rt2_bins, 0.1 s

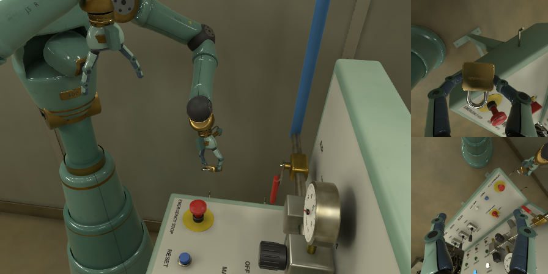R 358 13 1314, 0 0 -100, 0 100 0, 83, tips 0 -50 96, 0 49 97. L 309 266 947, 33 3 -94, 91 24 33, 33, tips 0 20 96, 0 -24 97. Camera 850 -157 1583, -64 47 -61, 59 81 0

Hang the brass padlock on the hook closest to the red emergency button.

0 128 128 128 128 128 128 0 128 128 128 128 128 128 125 130 125 114 131 141 198 128 128 128 128 128 128
